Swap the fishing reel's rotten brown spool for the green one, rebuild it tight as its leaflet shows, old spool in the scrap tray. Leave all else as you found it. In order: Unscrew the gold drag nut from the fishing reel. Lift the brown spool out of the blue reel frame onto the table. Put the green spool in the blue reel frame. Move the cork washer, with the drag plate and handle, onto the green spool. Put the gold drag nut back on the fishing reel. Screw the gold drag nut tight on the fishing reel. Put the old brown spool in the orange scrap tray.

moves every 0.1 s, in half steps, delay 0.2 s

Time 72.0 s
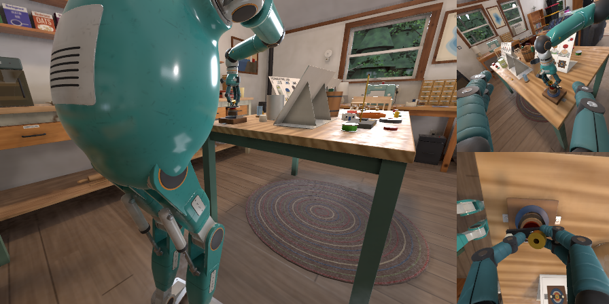C517 R506512519500600500568500574022t500480644i512519645m488519645e541446454 L442449521595525518509534406126t500575645i512426647m488426647e349491482

R500506498500606500500t500489503i500511502m500510502
R500506498500608500500t500488503i500511502m500510502
R500506500500608502500t500487503i500511502m500510502
R500506500500606502500t500486503i500512502m500511502
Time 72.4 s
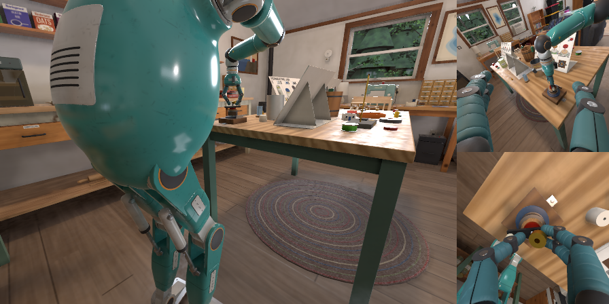C517 R506511519500600500600500501024t500480644i512521646m488521646e541446453 L442449521595525518509534406126t500575645i512426647m488426647e349491482

R500506498500606500500t500485503m500511502
R500506498500608500500i500512502m500512502
R498508498500608502500t500484503
R498508498500606502500i500512502
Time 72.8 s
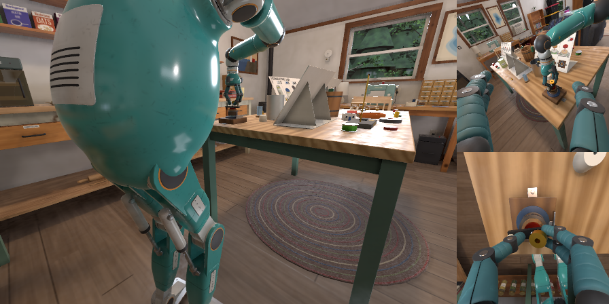C517 R506511519500600500569500428026t500479645i512522646m488522646e541445453 L442449521595525518509534406126t500575645i512426647m488426647e349491482

R494508497500606502500t500489501i500510502
R495510495500608500500t500502499i500502500m500500499
R493510495500608502500t500511497i500495499m500493498
R492508497500606502500t500517495i500490497m500488497
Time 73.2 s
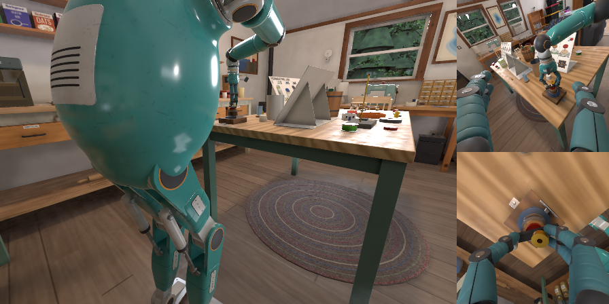C517 R507511519500600500484500401041t500469647i512526647m488528647e542445453 L442449521595525518509534406126t500575645i512426647m488426647e349491482

R492508499500606502500t500517495i500490497m500488497
R496504501500606500500t500511497i500492498m500491498
R500502502500606500500t500507499i500493499m500493499
R500500500502588500500
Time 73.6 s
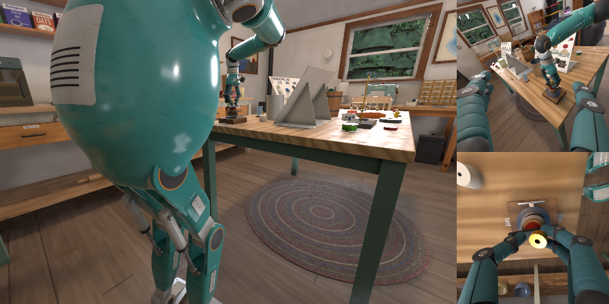C517 R506512518500600500423500436018t500483643i512519645m488519645e542446453 L442449521595525518509534406126t500575645i512426647m488426647e349491482

R500500500502546500500t500505499i500495499m500495499
Rt500505499i500495499m500495499
Rt500501501i500498501m500498501
Rt500498502i500502502m500502502
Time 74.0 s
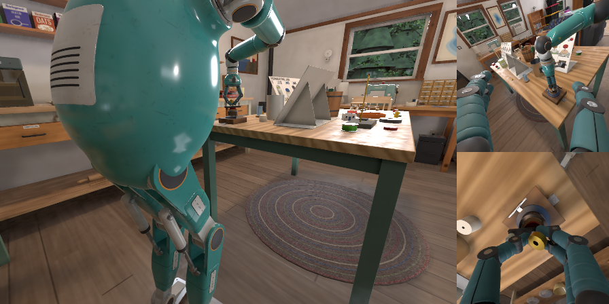C517 R506512519500600500400500491006t500489642i512512644m488513644e542446453 L442449521595525518509534406126t500575645i512426647m488426647e349491482

Rt500499502i500502502m500502502
Rt500500501i500500501m500500501
Ri500498500
Rt500502500m500498500
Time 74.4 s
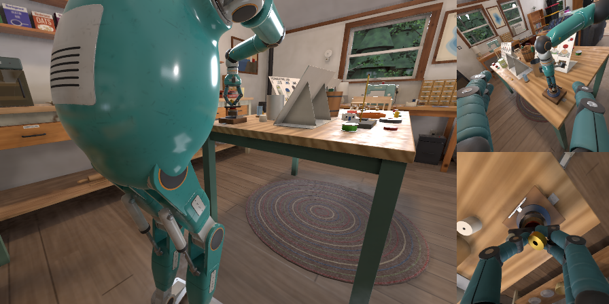C517 R506512519500600500400500492006t500489643i512512645m488512645e542446453 L442449521595525518509534406126t500575645i512426647m488426647e349491482

R500500500498478500500i500497499m500498499
R500500500498434500500t500503499m500498499
R500500500500404500500m500498499
R500500498500394500500t500504499i500498500m500497500
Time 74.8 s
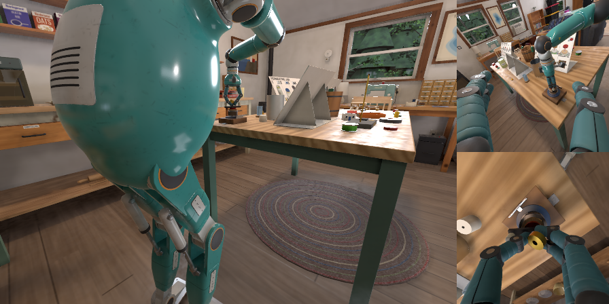C517 R506512519500600500401500485005t500489644i512511645m488511646e541446454 L442449521595525518509534406126t500575645i512426647m488426647e349491482

R500500500500390498500t500505498i500497499m500496499
R500500500500390498500t500506498i500496499m500496499
R498500500498392500500t500507497i500496499m500496499
R498500498498392500500t500508497i500496499m500497499
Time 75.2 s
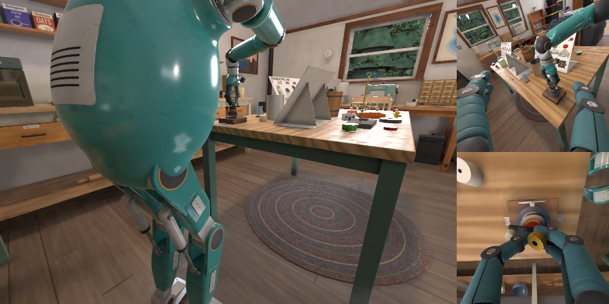C517 R506512519500600500440500420001t500490644i512509645m488509645e542446453 L442449521595525518509534406126t500575645i512426647m488426647e349491482

R496500497500390500500t500508496m500497499
R498500498500390500500t500510496i500496499m500496499
R499500496498392500500
R499500496498392498500
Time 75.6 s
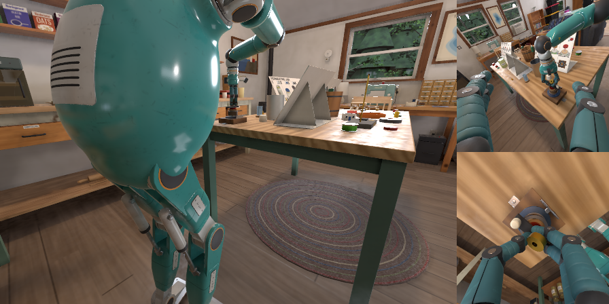C517 R506512519500600500519500402000t500492644i512506644m488506644e541446454 L442449521595525518509534406126t500575645i512426647m488426647e349491482

R503500496498392498500t500510496m500497499
R505500495498390500500i500496499
R507498495500392500500
R507500497500392498500t500510496
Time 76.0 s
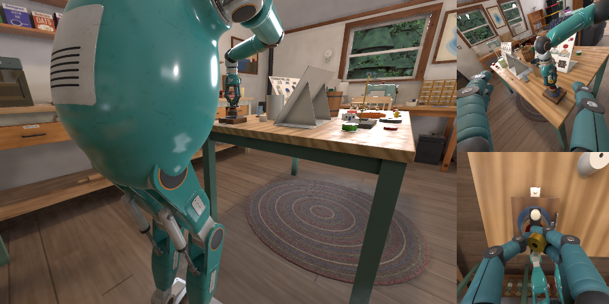C517 R505512519500600500585500448000t500493644i512504644m488504644e541446454 L442449521595525518509534406126t500575645i512426647m488426647e349491482

R509500497498392498500
R508500499498392498500t500511495m500499500
R510500500500392498500i500496498
R510500502500392498500i500495498
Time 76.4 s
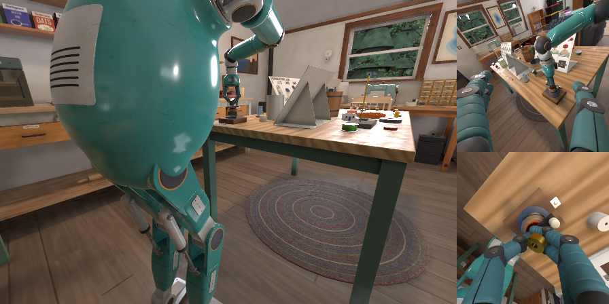C517 R505512519500600500596500528000t500494644i512503644m488502643e541446454 L442449521595525518509534406126t500575645i512426647m488426647e349491482

R510500504500392498500t500511495
R509500506500392498500m500501501
R509500506500392500500
R507500507500392500500t500511495m500503502
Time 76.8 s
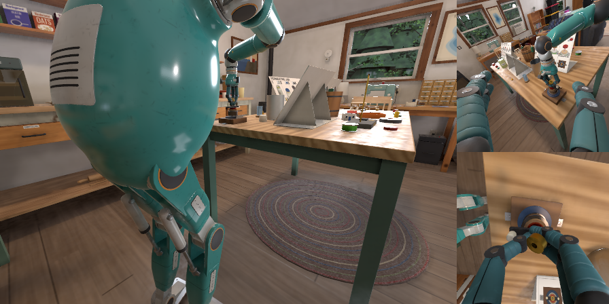C517 R505512518500600500544500590000t500494644i512502644m488500643e541446453 L442449521595525518509534406126t500575645i512426647m488426647e349491482

R507500507500414498500t500506497i500498499m500502501
R503500507502456498500t500501500i500499500m500500499
R503498509502492500500t500499500i500502500m500501500
R501500506500508500500t500498500i500503500m500503500
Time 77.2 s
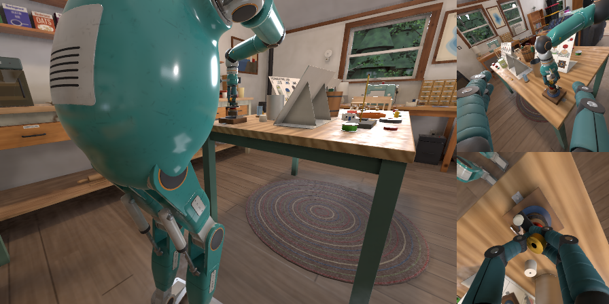C517 R506512518500600499470501595000t500494644i512502644m488500643e542446453 L442449521595525518509534406126t500575645i512426647m488426647e349491482

R501500504500532500500t500498499i500505500m500505501
R500500502500572500500t500494499i500509501m500509501
R500500502502598500500t500485500i500519502m500518503
R500500500502606500500t500483500i500516502m500517503
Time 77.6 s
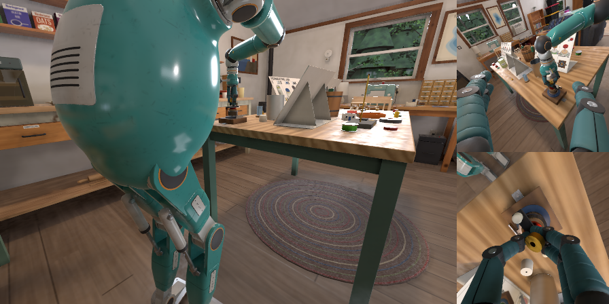C517 R506512518500600500475500597000t500489645i512505644m488502643e542446453 L442449521595525518509534406126t500575645i512426647m488426647e349491482

R502500500500608502500t500490500m500514502
R502500500500608502500t500495500m500512502
R500500500500606500500t500501500m500506501
R500500500500606500500i500501500
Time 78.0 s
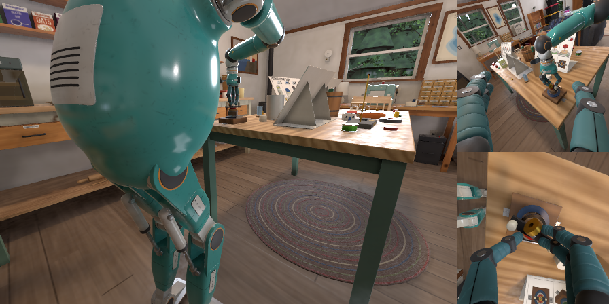C517 R506512519500600500551500586029t500474645i512521646m488518646e541446453 L442449521595525518509534406126t500575645i512426647m488426647e349491482

R500500500502608500500m500500501
R500500500502608500500m500499500
R500500500500606500500m500499500
R500500500500606502500
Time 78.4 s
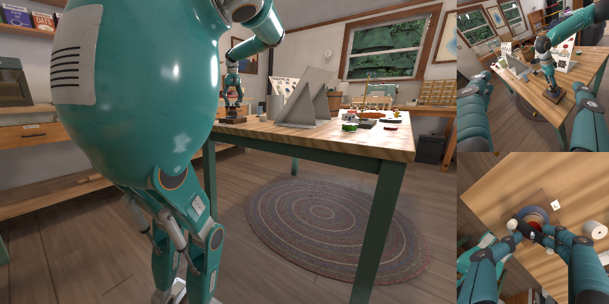C517 R506512519500600500598500522032t500475645i512523646m488524647e541446453 L442449521595525518509534406126t500575645i512426647m488426647e349491482

R500500500502608502500
R500500500502608500500
R500500500500606500500
R498500500500606500500
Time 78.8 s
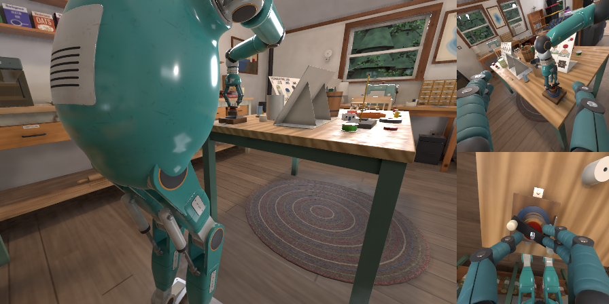C517 R506512519500600500583500444031t500475645i512523646m488523647e542446453 L442449521595525518509534406126t500575645i512426647m488426647e349491482

R498500500500608500500
R500500500500608502500
R502500500500608502500
R502500500500608500500
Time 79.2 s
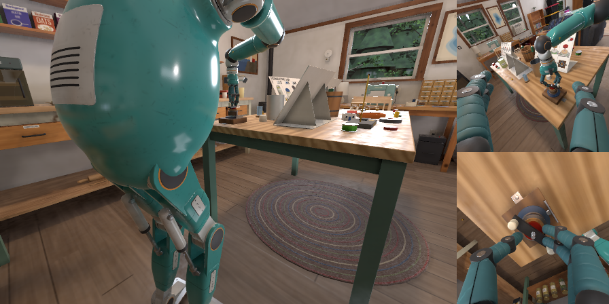C517 R506512519500600500516500401031t500475645i512523646m488523647e541446454 L442449521595525518509534406126t500575645i512426647m488426647e349491482

R500500500500606500500e500492500
R500500500502606500500
R500500500502606500500t500504500i500496500m500494500
R500500500500608500500
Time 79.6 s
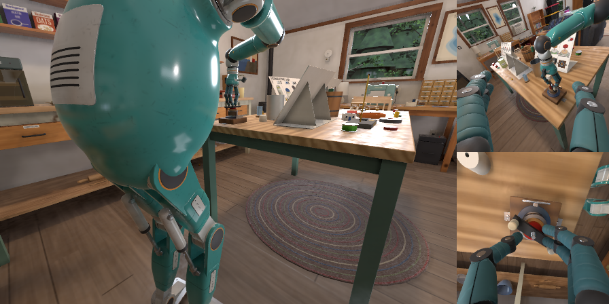C517 R506512519500600499438499421031t500475645i512523646m488523647e541445454 L442449521595525518509534406126t500575645i512426647m488426647e349491482

R500500500500588500500t500504500i500496500
R498500500500544500500t500504500i500496500m500494499
Rt500504500i500496500m500494499
R500500500t500504500i500496500m500495500
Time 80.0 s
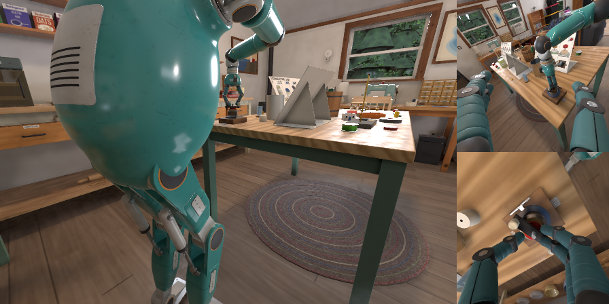C517 R506512519500600500401500485024t500478645i512520646m488518647e541445454 L442449521595525518509534406126t500575645i512426647m488426647e349491482

Rt500504500i500496500m500496500
Rt500504500i500496500m500496500
Rt500504500i500496500m500495500
Rt500504500i500496500
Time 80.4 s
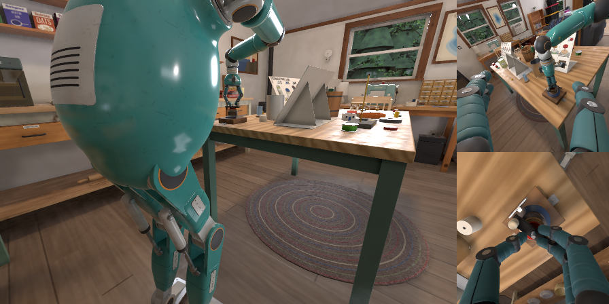C517 R506512519500600500400500491014t500483645i512516646m488513646e541445454 L442449521595525518509534406126t500575645i512426647m488426647e349491482

Rt500504500i500496500m500496500
Rt500504500i500495500m500495500
Rt500504500i500495500
R500500500500498500500t500504500i500495500
